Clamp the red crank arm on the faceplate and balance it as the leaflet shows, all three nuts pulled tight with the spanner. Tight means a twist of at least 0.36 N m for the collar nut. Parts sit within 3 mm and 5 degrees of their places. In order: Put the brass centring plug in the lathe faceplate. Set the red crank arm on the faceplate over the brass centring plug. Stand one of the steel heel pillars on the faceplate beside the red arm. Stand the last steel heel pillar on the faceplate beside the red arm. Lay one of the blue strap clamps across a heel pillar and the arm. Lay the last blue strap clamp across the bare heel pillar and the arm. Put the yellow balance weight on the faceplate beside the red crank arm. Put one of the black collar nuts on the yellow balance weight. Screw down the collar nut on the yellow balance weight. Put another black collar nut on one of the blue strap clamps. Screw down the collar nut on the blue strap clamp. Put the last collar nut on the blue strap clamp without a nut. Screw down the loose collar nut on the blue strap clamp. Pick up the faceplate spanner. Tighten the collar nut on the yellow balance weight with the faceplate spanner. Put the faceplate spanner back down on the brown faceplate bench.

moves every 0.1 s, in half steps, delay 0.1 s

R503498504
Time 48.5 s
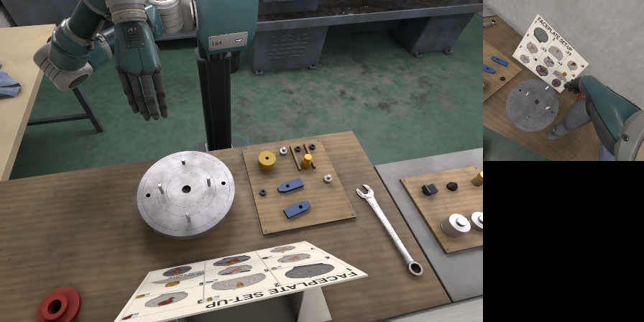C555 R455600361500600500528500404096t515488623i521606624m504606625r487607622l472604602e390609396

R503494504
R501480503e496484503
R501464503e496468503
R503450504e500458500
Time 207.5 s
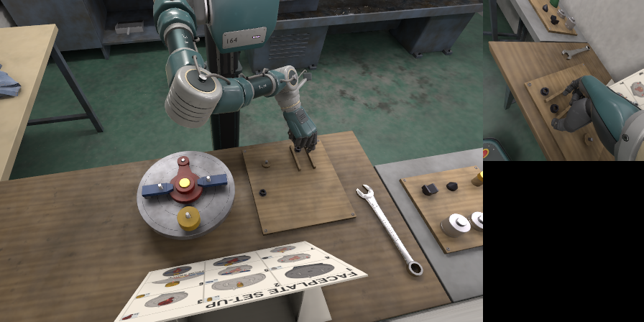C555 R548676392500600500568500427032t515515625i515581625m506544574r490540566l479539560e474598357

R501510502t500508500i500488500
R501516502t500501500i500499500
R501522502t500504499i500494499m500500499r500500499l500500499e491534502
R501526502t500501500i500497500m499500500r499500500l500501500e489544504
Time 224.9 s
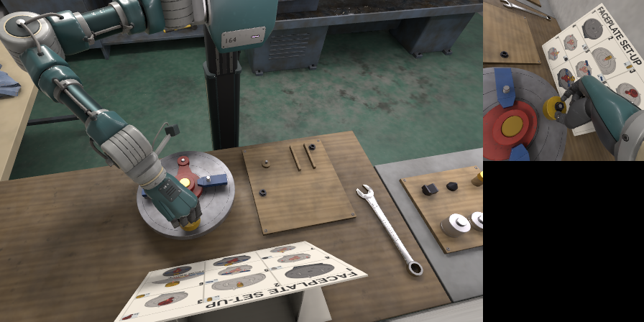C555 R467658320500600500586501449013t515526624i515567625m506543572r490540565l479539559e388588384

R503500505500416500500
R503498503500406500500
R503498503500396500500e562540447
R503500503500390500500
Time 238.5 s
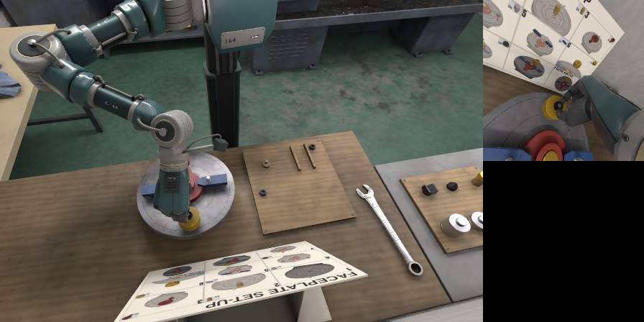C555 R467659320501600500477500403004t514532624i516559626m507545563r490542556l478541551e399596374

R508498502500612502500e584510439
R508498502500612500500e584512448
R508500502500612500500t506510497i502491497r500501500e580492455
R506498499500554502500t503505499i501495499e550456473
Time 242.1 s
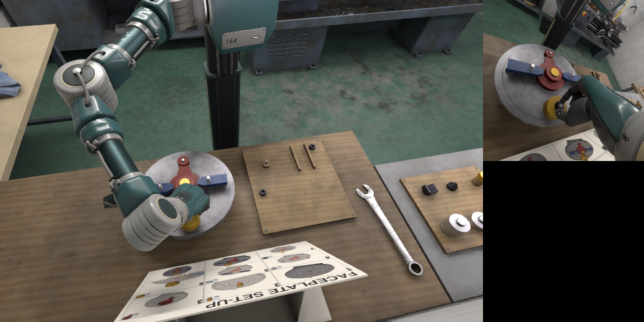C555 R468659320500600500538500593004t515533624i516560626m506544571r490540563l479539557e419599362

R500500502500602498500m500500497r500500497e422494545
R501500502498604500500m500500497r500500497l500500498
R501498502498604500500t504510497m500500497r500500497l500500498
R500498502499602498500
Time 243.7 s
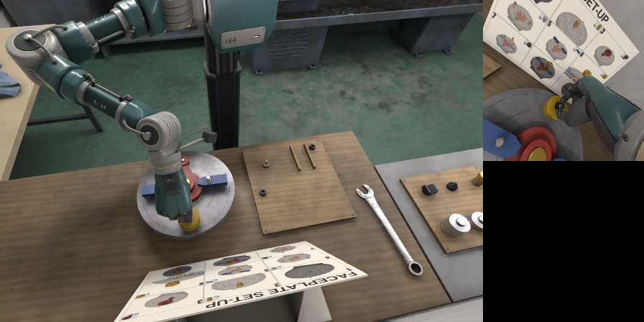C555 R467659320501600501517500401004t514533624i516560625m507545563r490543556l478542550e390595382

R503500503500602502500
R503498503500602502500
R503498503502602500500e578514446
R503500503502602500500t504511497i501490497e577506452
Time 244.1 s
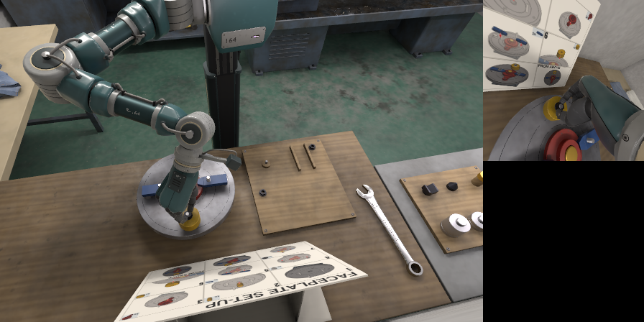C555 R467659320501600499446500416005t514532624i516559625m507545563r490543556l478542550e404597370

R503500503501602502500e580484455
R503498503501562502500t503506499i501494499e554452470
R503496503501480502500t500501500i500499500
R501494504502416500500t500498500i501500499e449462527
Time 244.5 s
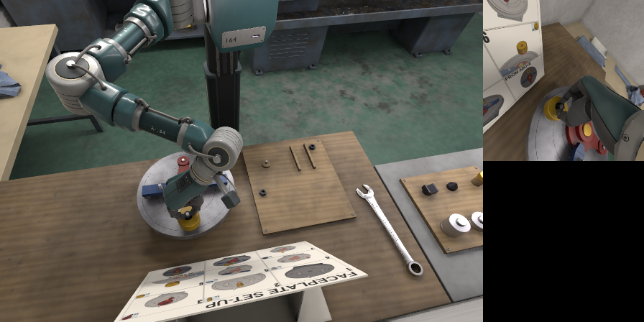C555 R468659319500600499406500466004t514533624i515560626m507545563r490543556l478542550e418593362

R499496506502392500500t499498500i500500499
R501498504502388500500t499498500i500501500
R503500503502386500500t499498500i499502500
R503498503500388500500t500496500i500505500m500500502r500499502l500499501
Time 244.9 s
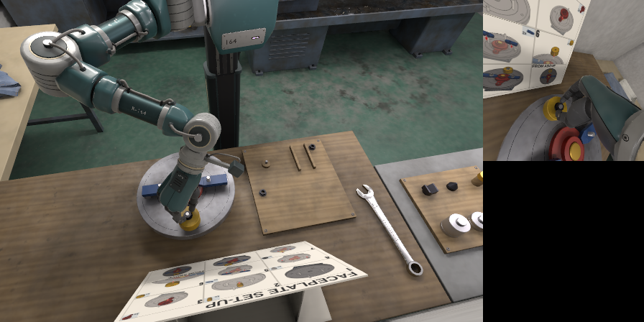C555 R467658320500600500451500413009t514530624i515562626m507545563r490543556l478542550e404589370

R501498504500394498500t501497500m500499507r500498506l501498505
R499498504500402498500i500503500m500499505r500499504l500498504e448498554
R501498502499414498500m500499507r500497504l501499506
R502500500499424498500m500500505r500498504
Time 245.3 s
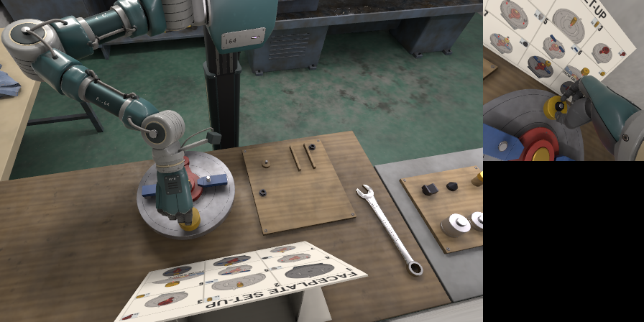C555 R467658320499600501528501404014t514526624i515567626m507544568r490541560l478540554e390589382

R502502500500430498500m499500505l501500504
R500498500500432498500l500500502
R500496502500434498500r500500502
R501498502500436500500m500500501
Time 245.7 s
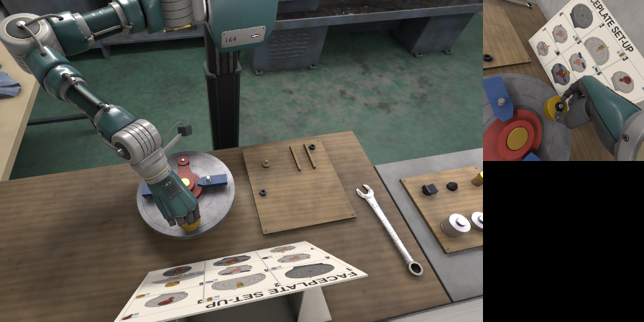C555 R467659320499600501574501432014t515526624i515567626m506544573r490539564l479539559e388589385

R502498500500430500500r500501501e515520481
R502498500498420500500r500501501
R503498503499412498500
R503498505500402498500e553532451
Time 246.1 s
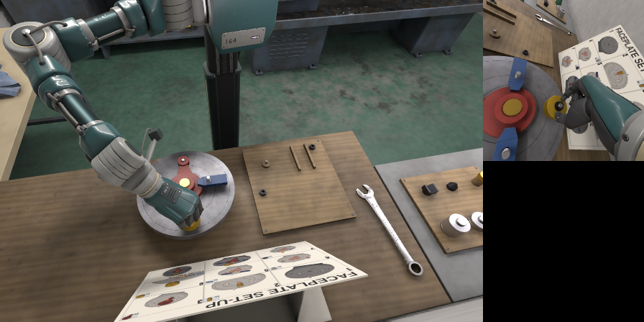C555 R467658320499600500598501479014t515526624i515567626m506543574r490540566l479539559e391592382

R503500505500394500500
R501500502500388502500
R501498502500388502500t501502500i500497500e593508435
R501500504501388502500t500504500i500495500
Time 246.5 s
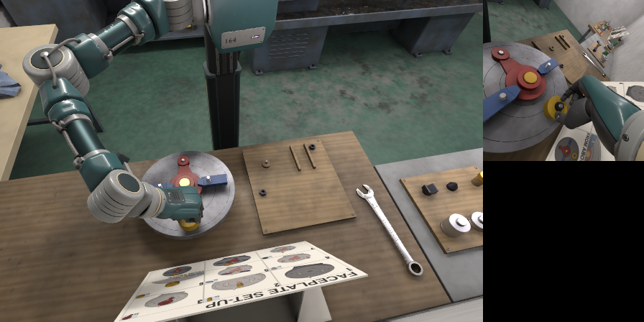C555 R468658319501600499579500562014t515526624i515567626m506543574r490540566l479539559e409598367

R501502504500396502500i500494500
R501502502500434502500t500504500i500494500e555496474
Rt500503500i500494500
R497496503499496504500t500503500i500498499
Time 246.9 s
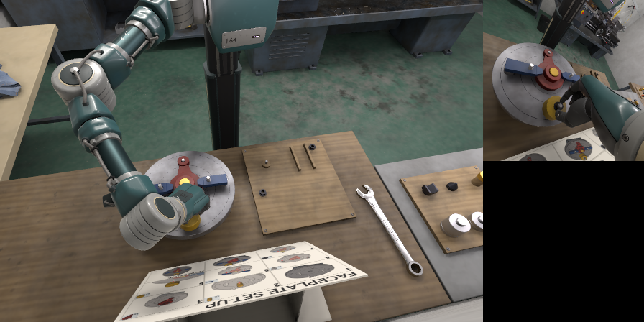C555 R468659320502600500532499595007t515530624i515562626m506544574r490540566l479539559e420598361

Rt500499500i501496499
R501500502500508502500t501504499i501492498m500500499r500500499
R502500500500546500500t502509498i502488497m500500497r500500497l500500498
R500500500500588500500t502510497l501500497
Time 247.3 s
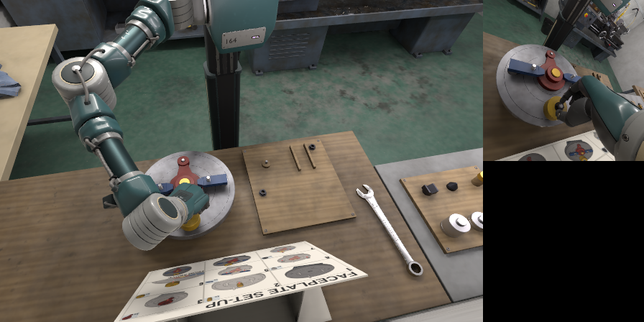C555 R468658320500600500536500593005t515531624i516560626m506544574r490540566l479539559e417598362

R500500502500608500500t501510497i502488496m500500497r500500497e417500546
R500500502500612500500t501510497i502487496m500500497r500500497l501501498
R500500502498614500500m500500497l500500498
R500498502498612500500m500500497r500500497l500500498e421488564
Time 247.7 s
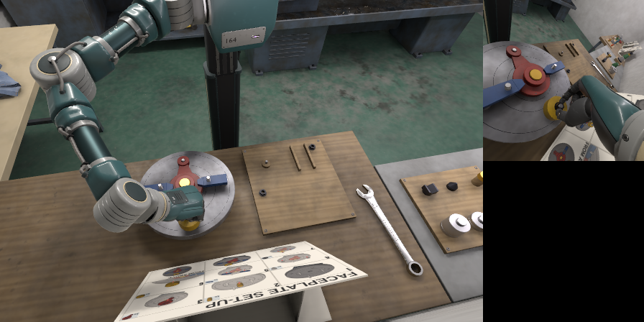C555 R468659320500600500586500550004t515532624i516560626m506544570r490540562l479540556e404597370

R499498504498600500500t502510497m500500497l500500498
R500500502498590500500m500500497r500500497l500501498
R500500502500584500500
R499500504500578500500m500500497r499501498l500501498
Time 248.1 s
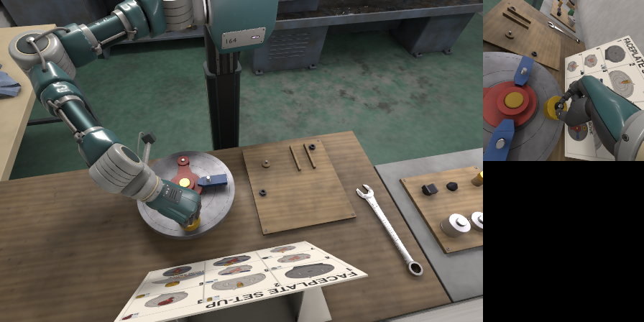C555 R468659319499600500597501478004t515532624i516560626m506544567r491540559l479540554e391595382

R501500504498572500500
R501500504498570500500
R501500504500572500500m500501498r500501499l500501499
R501500504500574500500
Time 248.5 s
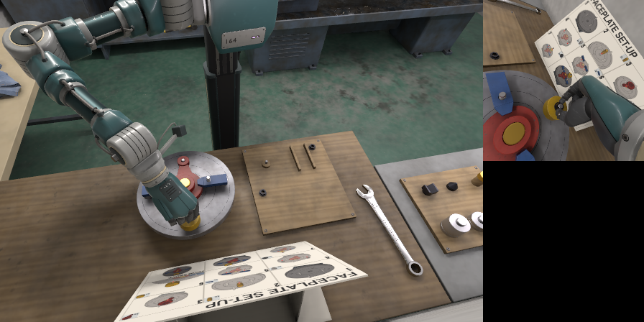C555 R467659319500600501566501425004t515532624i516560626m506544564r490541557l478541552e387593386

R503500505498578501500
R503500505498588501500t502510497r500502499
R503500505500598500500e544504453
R503500503500606500500
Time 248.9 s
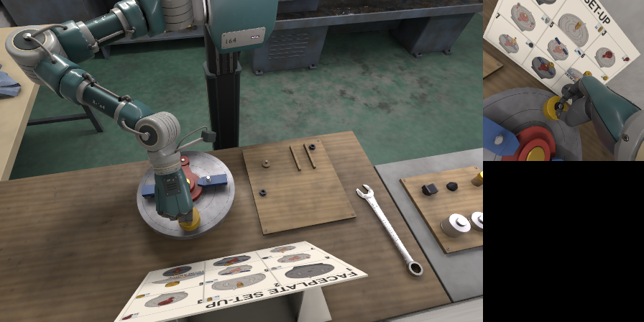C555 R467659320500600500511500401005t515532624i516560626m506545562r490543556l478542551e393595380

R503500503500610502500
R503500503500612502500e580510437
R503498503501612502500
R503498503501612502500t504511497e588510449
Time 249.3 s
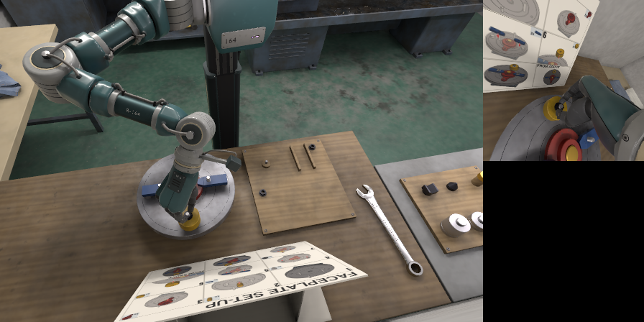C555 R467659320501600500443501418005t514532624i516559626m506545562r490543556l478542551e404596370

R505500503501602502500t504509498i501491497e580482457
R503496503500528502500t501503499i500496499e531448481
R504494501500442502500t500499500i501500500
R499496504500398500500t500498500i501500500
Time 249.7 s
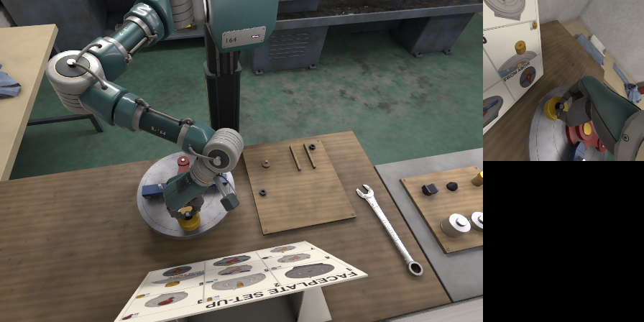C555 R468659319500600500407500463005t514532624i516560626m506545562r490543556l478542551e418592362

R499498506500390500500t500497500i500501499
R501498504500388500500t499497500i499501499
R503498503500388500500t499495500i499505499m500500501r500499501l500500501e419496565
R503498503498392500500t500496500i499507499m500499505r500498504l501498503
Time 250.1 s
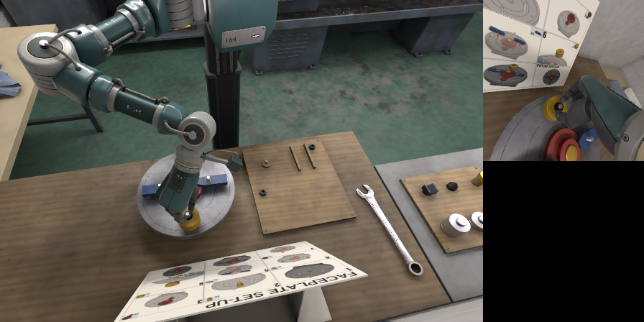C555 R467658320500600501461501408009t514529624i516562626m506545562r490543556l478542551e402590372

R503498503499396498500t501498500i500505500m500499504l501497504
R501498502500406498500t501500500i500501500m500499507r500499506l500499503
R500498502500420498500m500500504l500499502e474494531
R501500502500428498500m500501504r500500502l500500502
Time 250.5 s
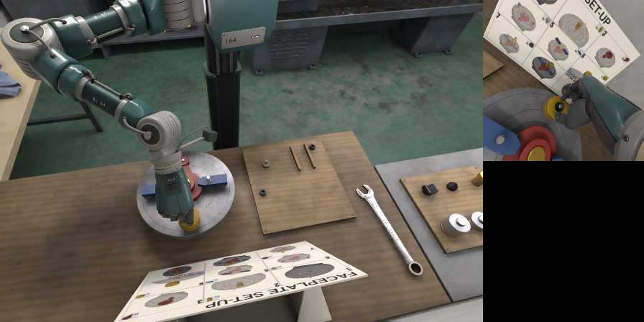C555 R468658320499600501536501407015t515526624i516568625m506544567r490541560l478540555e389590383

R501498502499432498500m500500502r500500502
R500498500499434498500m500500502r500500502l500500502
R500498500500434500500m500500502
R502498500500432500500m500500502r500500502l500500502
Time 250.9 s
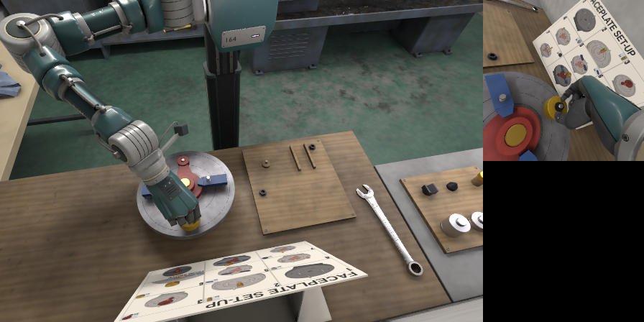C555 R467658320500600500577500437014t515526624i516568625m506544572r490541564l478540557e388589385

R501498502500426500500
R503498505500418498500m500500502r500499501l501500501
R503498505500408498500e542542461
R503498503500396500500l501499501
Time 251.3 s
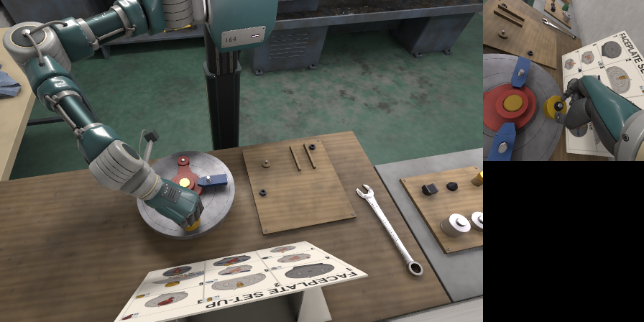C555 R467658320499600500599501487014t515526624i516568625m506544574r490541566l478540559e392592380

R501502502500390500500
R503498503500388500500e589508435
R501500504500388502500t500504500i499496500
R501500504500388502500
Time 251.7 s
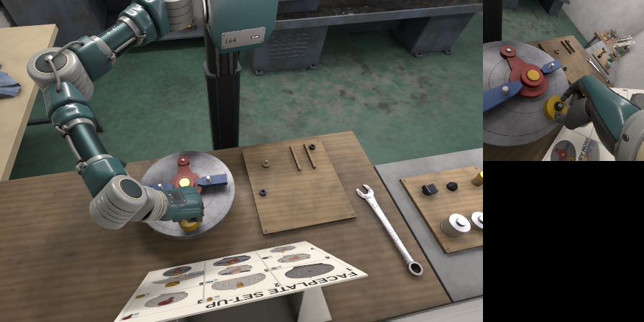C555 R468658319501600500579499561014t515526624i516567625m507544575r490540566l479539560e407598368

R501500504500412502500i500496500e575498462
R500500502500456502500t500503500i501495500
R498498501t500503500i501495500
Ri500499500
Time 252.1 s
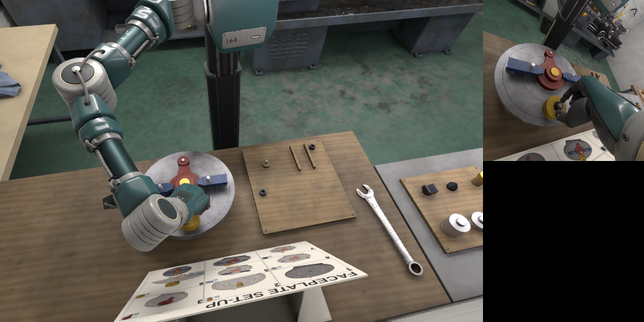C555 R468658320501600500529500596007t515531624i515563626m507544575r490540566l479539560e420597361

Rt500503500i500500499
Rt501502499i501494498m500500499
R501500502500508502500t501506498i501489497m500500497r500501498l500501498
R501500504500546502500t502509497i502486496r500500497l501500497
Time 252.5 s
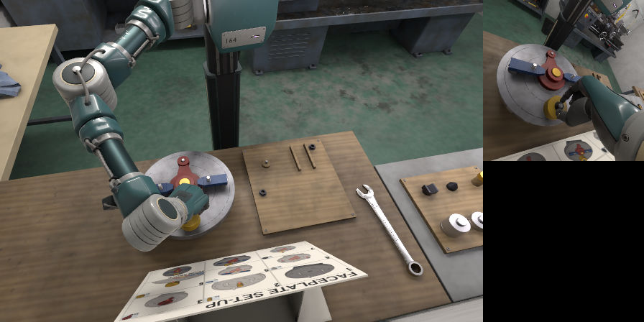C555 R468659320501600500530500596006t515532624i516563625m507544575r490540566l479539560e420597361

R500498502500586500500m500500497r500500497l501500497
R498498501500606500500t501509498i502489497m500500497r500500497l501500497e417500546
R500498502500612500500m500500497r500500497
R500498502498612500500m500500497r500500497l500500498
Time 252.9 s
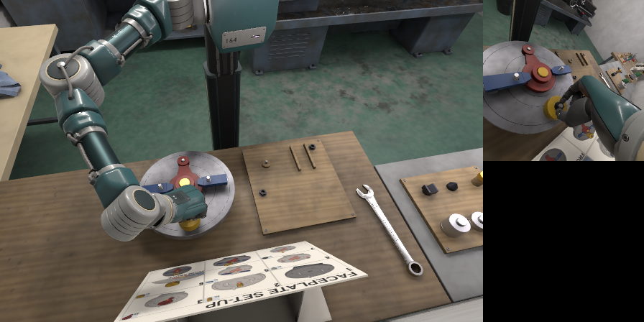C555 R468659320499600500574500568004t515533623i516561625m507544571r490540563l480539556e409598367

R499498504498610500500m500500497r500500497l500500498e421486564
R501498504499600498500
R501498502499590498500m500500497r500501497l500501498
R499500504500582500500
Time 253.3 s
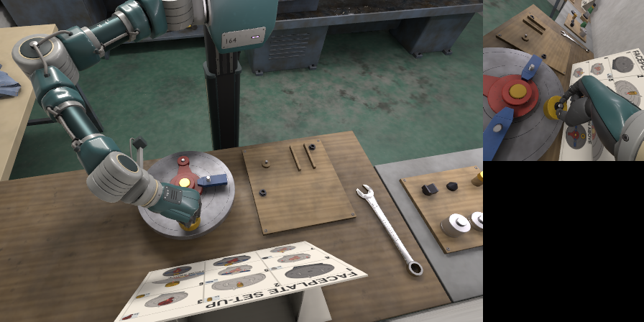C555 R468659320499600500600501495004t514533624i516561626m507544567r491540559l479539554e393595379

R501500504500576500500m500500497r499501498
R501500504498572500500i501488496r499501499l500501499
R501498504498570500500
R501500504500570500500
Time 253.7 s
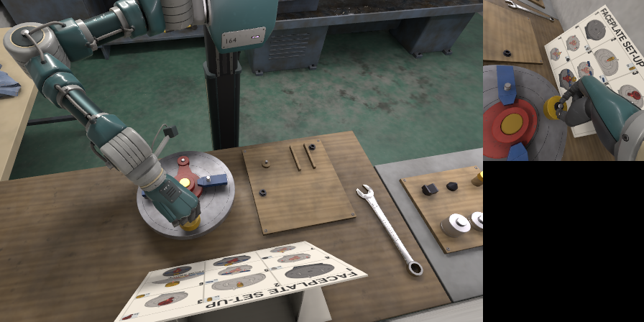C555 R467659320499600500581501441004t515533624i516561626m507544564r490541557l479540552e387593386

R501500504500574500500t502509497m500501499r500502499l500501499
R503500505498578500500
R503498505498586501500
R503498503500596502500e541506454
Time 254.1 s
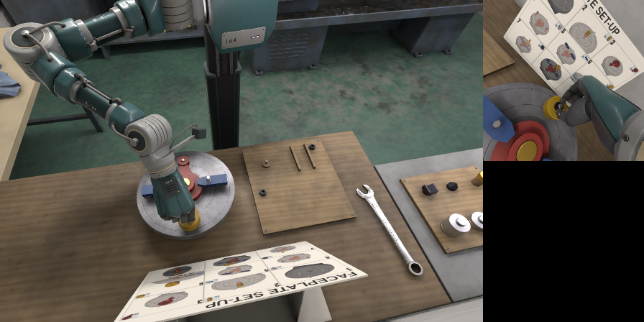C555 R467659320500600501539500408005t515533624i515560625m507545563r490543556l478542551e388594385

R503500503500604500500
R503500503500608502500e573506435
R503498503500610502500
R503498503500612502500
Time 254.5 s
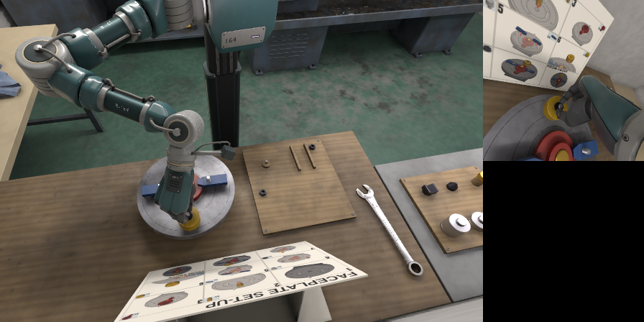C555 R467659320501600501465501406005t515533624i516560625m507545563r490543556l478542551e399596374

R503498503500612502500e586514448
R503500503501610502500e580488455
R503500503501610502500e581462459
R503500505501606502500t507510498i502490497e571454467
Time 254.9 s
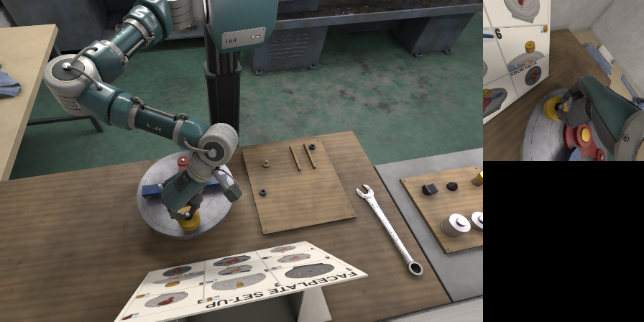C555 R467659320501600500408501462005t511532623i516560625m507545563r490543556l478542551e416597363

R504498501500570502500
R502498500500528500500
R501500502500506500500
hold
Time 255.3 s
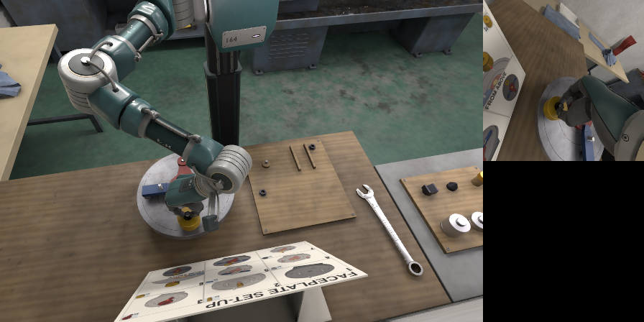C555 R467658320500600500401500513003t514534623i516560625m507545563r490543556l478542551e426591359

Rt504506498i501491497
Rt501502499i500497499
Rt500499500i500501500
Rt500499500i500501500
Rt500498500i500501500
Rt500498500i500502500
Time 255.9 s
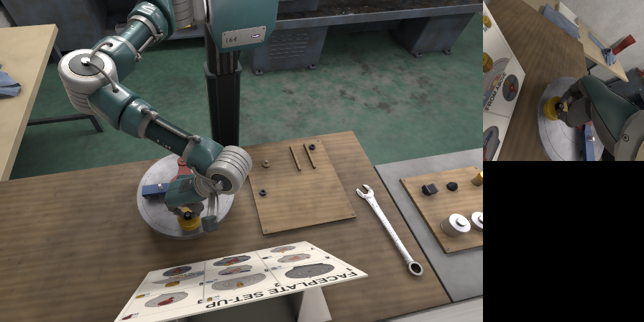C555 R468659320500600500401500513006t514532623i516562626m507545563r490543556l478542551e426591359

Rt501495501i500506500m500500501r500500501l500500501
Ri499506500m500498504r500498504l500498504
Rt501496501i499503500m500499506r500499503l500499503
Rm499500506r500498506l501498505
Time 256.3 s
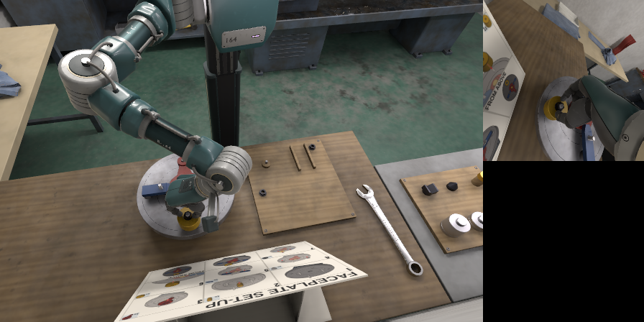C555 R468659320500600500401500513013t514528624i516568626m507544565r490542558l478541553e426591359

Rm500500503r500500504l500500503
Rm500500502r500500504l500500503
R501496502m500500502r500500502l500500502
R505482505500496500500r500500502
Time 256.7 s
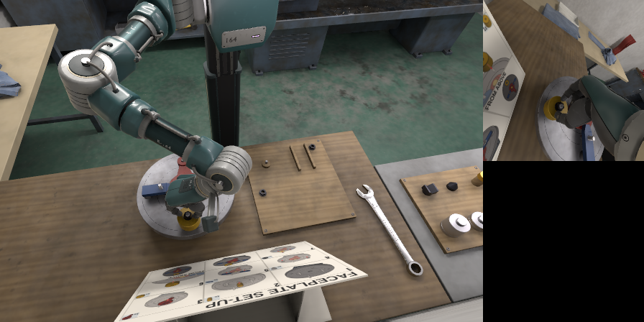C555 R468658320500600500401500513014t515526624i515568626m507544570r490541564l478540558e426591359

R512470511500492500500m500500502
R528474523500480500500m500500502r500500502l501500501
R541490534500468500500m500500502r500499501e533412498
R548502540500464500500m500500502r500499501e540410497
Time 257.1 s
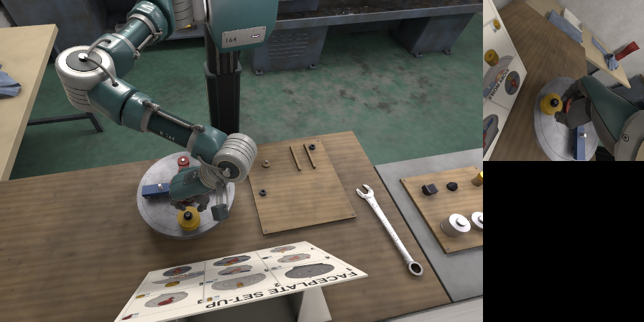C555 R472654323500600500400500501014t515526624i515568626m507544572r490541566l479540559e426589359

R548500540500462500500l500499501
R550508542500462500500
R548510540500462500500
R548510540500462500500
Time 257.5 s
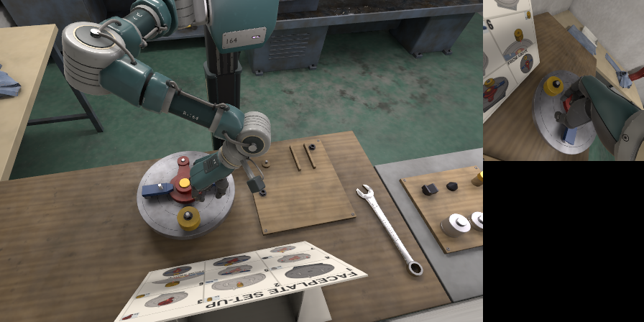C555 R483656332500600500405500470014t515526624i515568626m507544574r490540566l479539560e434578357

R550510542500462500500
R550510542500462500500
R550510540500462500500e530496495
R548510540500462500500e534496496
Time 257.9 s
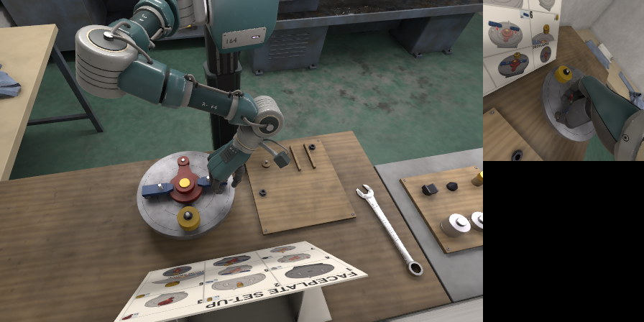C555 R493658339500600500415500447014t515526624i515568626m507544574r490540566l479539560e439578357

R548510540500462500500e530496497
R548510540500462500500
R548508540500462500500
R550510542500462498500
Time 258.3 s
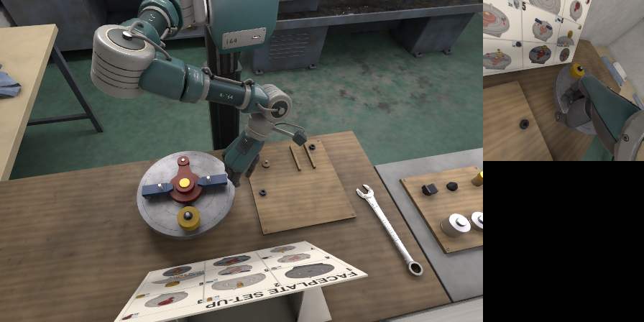C555 R503660347499600500434499425014t515526624i515568626m507544574r490540566l479539560e446577356

R550510542500462498500e528516496
R548508540500462500500
R548510540500462500500
R548510540500462500500
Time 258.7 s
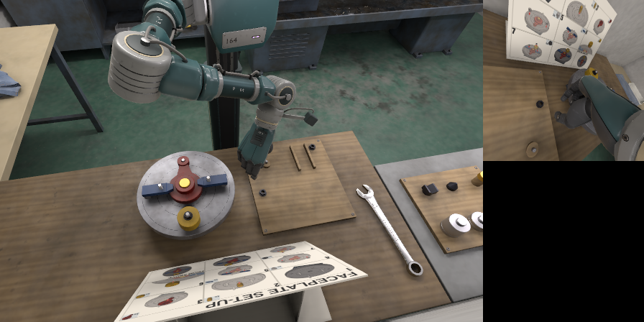C555 R513662356500600500458500409014t515526624i515568626m507544574r490540566l479539560e453579355

R548510540500462500500
R550510542500462500500
R550510542500462500500e536500502
R550510540500462498500e532506503
